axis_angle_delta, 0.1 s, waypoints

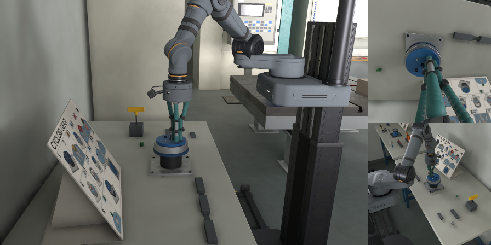R 502 195 122, 1 0 -100, -77 64 0, 9. Base. Camera 558 1329 532, -7 -95 -30, -100 7 2

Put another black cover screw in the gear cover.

position: 0.0 0.0 -0.1; rotation: 0.10 0.00 0.99 0.9; gripper: 0.6
base: 0.0 0.0 0.0
